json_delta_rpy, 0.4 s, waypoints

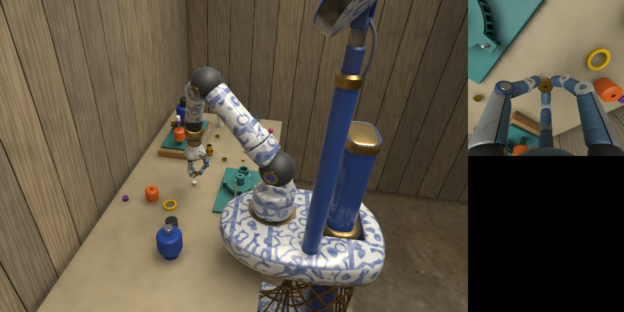R 393 -290 113, 0 0 -100, 97 25 0, 19, tips 0 -19 146, 15 8 146, -14 8 146. Base. Camera 94 875 1042, 9 -81 -57, -99 -14 3

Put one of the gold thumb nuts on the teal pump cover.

{"arm": {"position": {"x": -49.3, "y": -15.3, "z": 15.5}, "rotation": {"roll": 0.1, "pitch": 0.2, "yaw": 44.5}, "grip": 0.03, "thumb": {"thumb_x": 0.0, "thumb_y": 12.6, "thumb_z": -5.7}, "index": {"index_x": -17.9, "index_y": -9.0, "index_z": -10.0}, "middle": {"middle_x": 16.1, "middle_y": -9.8, "middle_z": -9.1}}, "base": {"forward": 0.1, "left": 0.2, "turn_left": 0.0}}
